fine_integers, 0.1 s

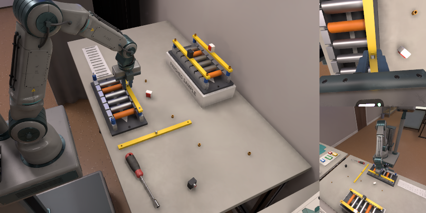R 459 144 88, 0 14 -99, 100 1 0, 17. Base. Camera 234 -697 843, 29 63 -72, 91 -41 1
45880,14410,8832,-21399,-21526,-1549,1715,0,0,0

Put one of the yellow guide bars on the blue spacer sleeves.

45892,14437,8821,-21387,-21535,-1561,3215,1,1,-5
